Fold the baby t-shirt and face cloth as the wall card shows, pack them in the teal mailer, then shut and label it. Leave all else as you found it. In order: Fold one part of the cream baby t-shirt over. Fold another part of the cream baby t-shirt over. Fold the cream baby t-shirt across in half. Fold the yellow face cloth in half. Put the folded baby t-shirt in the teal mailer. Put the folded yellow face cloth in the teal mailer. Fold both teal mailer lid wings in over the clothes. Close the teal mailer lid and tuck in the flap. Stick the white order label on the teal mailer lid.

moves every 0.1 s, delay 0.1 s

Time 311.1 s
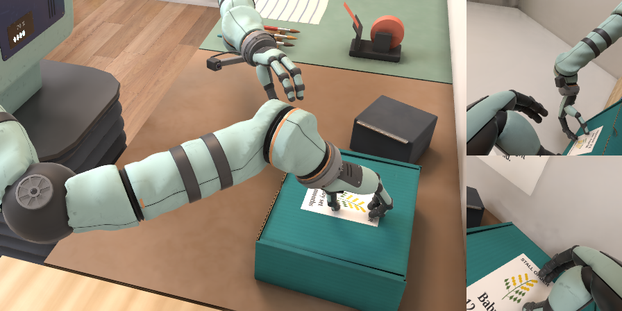C539 R544637388512596524599492486039t513514604i517565606m503566605e446604356 L520619432533564431472577558060t513497605i518425606m503425605e486599548

R500501502 L494491525507495503500
L494491525507495503500
R499501502 L494491525507495504500
R499501503t501498501 L494492525507495504500
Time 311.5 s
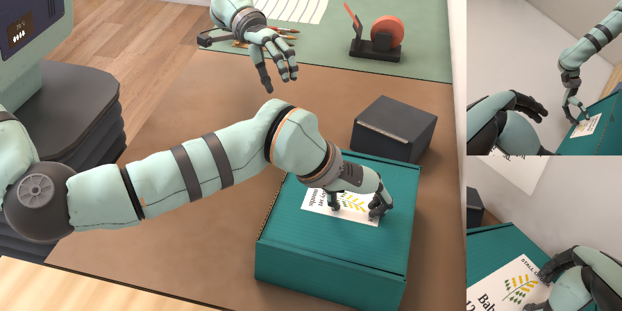C539 R544636388511597524599492486040t512513604i517565606m503566605e447604356 L518616444534573440463569563060t513497605i518425606m503424605e485585556

R500501503 L494492524506495504500e492470513
R500501503 L495492523506495504500
Rt503498500 L495493522506495504500
R499501502 L495494520506496504500
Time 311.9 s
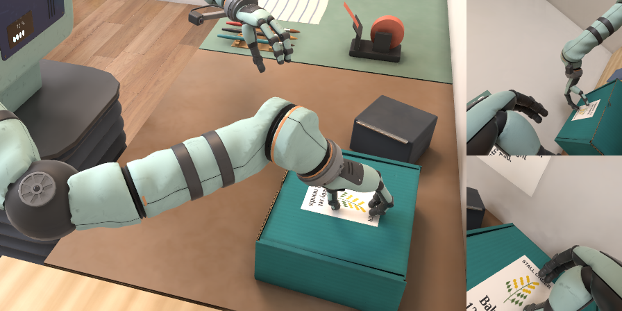C539 R545636389511597524599492486040t511513605i517565606m503566605e447604356 L515613455534580450454560565060t513497605i518425606m503424605e481572562

R500501502 L496493518505497503500
R500501502t503499500 L497494516505497503500
R499501502 L497495513504497502500
L497496510503498501500
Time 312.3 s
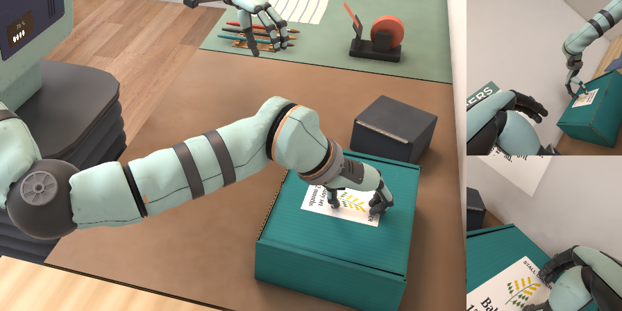C539 R545636389511597524599492486041t512512604i517565606m503566605e447604357 L514611463532585459447553567060t513497605i518425606m503424605e476564567

L498497505502499501500
Rt502500501
hold
hold
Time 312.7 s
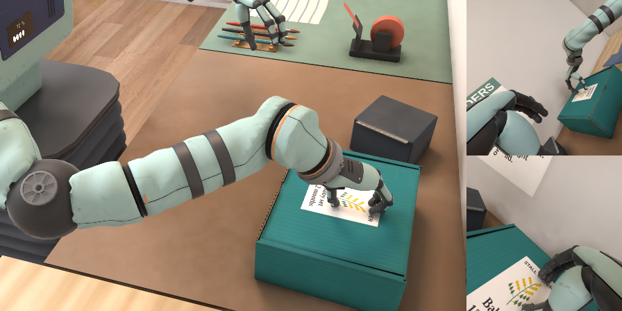C539 R545636390511597524599492486041t513512605i517565606m503566605e447604357 L513610466532587462445550567060t513497605i518425606m503424605e474561568

Rt502501500
hold
L500499499
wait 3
R500501503
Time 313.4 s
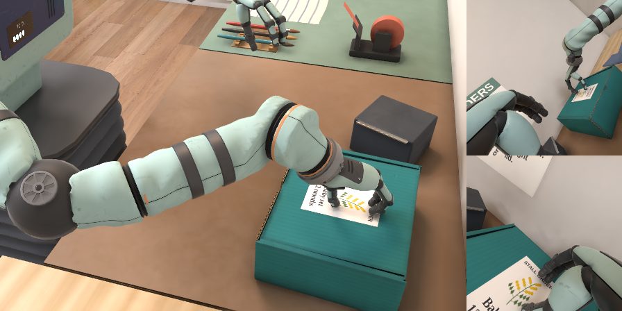C539 R545636390511597524599492486041t513512605i517565606m503566605e447604357 L513611466532587462445550567060t513497605i518425606m503424605e474562568

R501501505
R502501506t501501500
R502501508
R502501509t501502499
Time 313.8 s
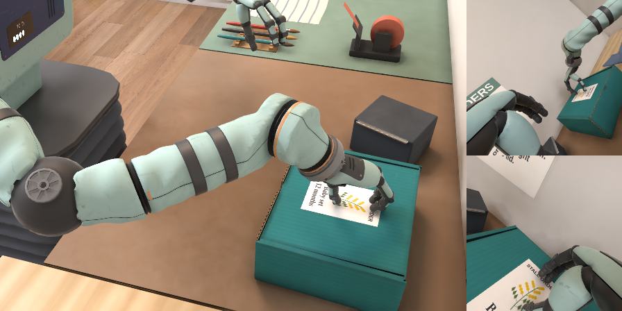C539 R546636392511597524599492486040t513513605i517565606m503566605e448604358 L513611466532587462445550567060t513497605i518425606m503424605e474562568

R502501509
R502501509
R502500509
R502500509t500499500
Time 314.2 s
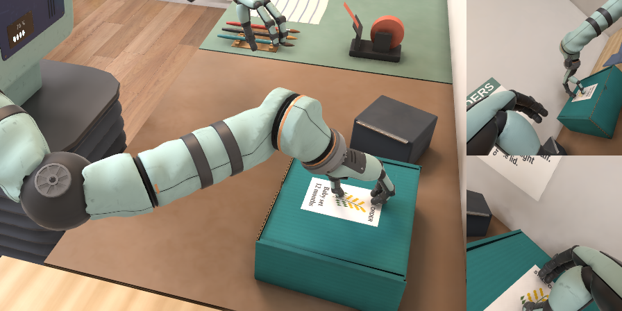C539 R547637395511597524599492486038t513514604i517565606m503565605e450604360 L513611466532587462445550567060t513497605i518425606m503424605e474562568

R502500508t500499501
R502500507
R501500506t500499501
R499501506
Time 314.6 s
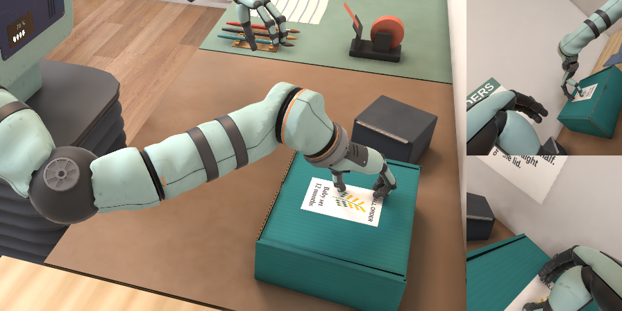C539 R548636399512597524599492486039t513514604i517565606m503566605e451604363 L513611466532587462445550567060t513497605i518425606m503424605e474562568

R497501506t501499500
R495501505
R493501504
R492501502t501497501
